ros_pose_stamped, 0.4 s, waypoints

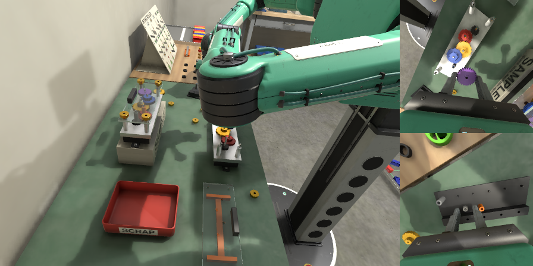R 457 -348 41, 0 0 -100, -96 29 0, 31. L 434 -42 153, -1 3 -100, 92 38 0, 46. Base. Camera 519 657 552, -5 -79 -62, -99 -2 10
right_pose: {position: {x: 0.4574, y: -0.3479, z: 0.0415}, orientation: {x: -0.596, y: 0.803, z: 0.002, w: 0.000}}
right_gripper: {position: 0.0309}
left_pose: {position: {x: 0.4342, y: -0.0418, z: 0.1533}, orientation: {x: -0.556, y: -0.831, z: -0.011, w: 0.012}}
left_gripper: {position: 0.0464}
base: {forward: 0.0000, left: 0.0000, turn_left: 0.000}

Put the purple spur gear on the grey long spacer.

right_pose: {position: {x: 0.4576, y: -0.3479, z: 0.0416}, orientation: {x: -0.596, y: 0.803, z: 0.002, w: 0.000}}
left_pose: {position: {x: 0.3987, y: -0.0615, z: 0.1243}, orientation: {x: -0.578, y: -0.816, z: -0.007, w: 0.014}}
left_gripper: {position: 0.0367}
